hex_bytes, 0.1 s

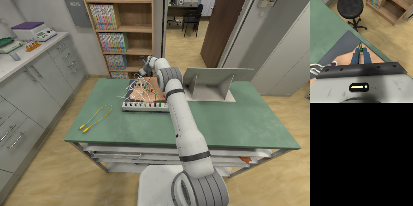R -108 612 862, -39 82 42, 72 -1 69, 11. Base. Head 0 48. Camera 690, 0 74 67, 100 0 0

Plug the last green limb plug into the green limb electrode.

7E9800820800800800FEF800800800800800
